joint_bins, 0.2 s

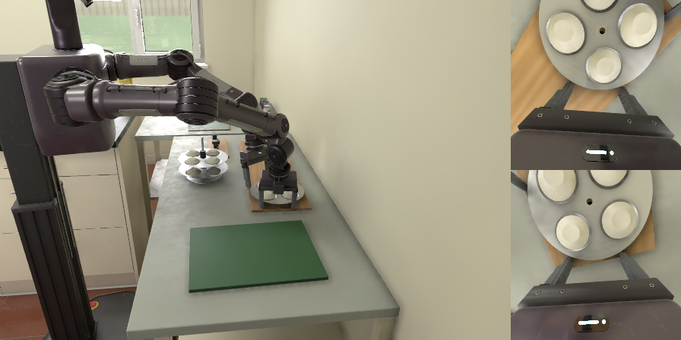R joints 95 28 -123 66 -53 21 64, 614 -195 875, 7 18 -98, 94 -35 0, 90. L joints 93 1 -123 55 -52 21 87, 608 -12 875, 7 -18 -98, -91 -40 1, 89. Torso joints 758. Base. Camera 237 -1154 1474, 27 87 -42, 96 -29 1

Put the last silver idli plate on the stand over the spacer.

128 127 129 128 128 127 129 209 128 126 128 126 127 128 128 206 128 128 128 128
